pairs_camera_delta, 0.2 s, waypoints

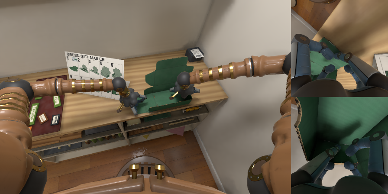R 289 -34 949, 28 21 94, 10 -98 19, 22, tips 0 -7 183, 35 0 133, 0 34 133, -32 -3 128. L -73 61 930, 26 46 85, -93 36 9, 1, tips 0 -13 169, 34 0 132, 0 -34 133, -34 0 132. Base. Head 1 57. Camera 823, 0 -54 -84

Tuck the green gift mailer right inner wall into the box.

R: position x=+10 y=+6 z=+15 rotation rx=+1.4 ry=+0.2 rz=+0.2 grip=-16 thumb thumb_x=+0 thumb_y=+18 thumb_z=-10 index index_x=+0 index_y=-1 index_z=+0 middle middle_x=+0 middle_y=+0 middle_z=-1 ring ring_x=-10 ring_y=-8 ring_z=+16 | L: position x=-5 y=+10 z=+12 rotation rx=-0.8 ry=-1.6 rz=+0.7 grip=+50 thumb thumb_x=+0 thumb_y=+50 thumb_z=+23 index index_x=+0 index_y=+0 index_z=+0 middle middle_x=+0 middle_y=-1 middle_z=+1 ring ring_x=+0 ring_y=+0 ring_z=+0 | base forward=+0 left=+0 turn_left=+0.0
